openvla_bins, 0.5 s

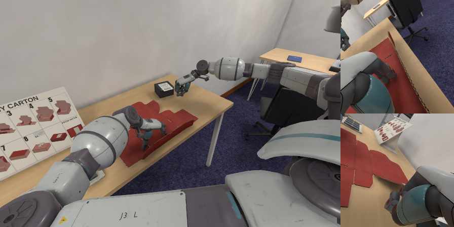R 61 -131 1133, -27 79 55, -93 -7 -35, 0, tips 47 78 128, 30 53 79, 7 50 80. L -85 142 850, 2 76 65, -73 45 -51, 119, tips 21 14 152, 30 -130 154, 5 -130 154. Base. Camera 1480, -1 -78 -62

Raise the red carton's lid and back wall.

128 128 128 128 128 128 0 128 128 128 128 128 128 128 128 128 129 139 137 128 128 128 254 128 128 128 128 128 128 129 128 128 128 128 128
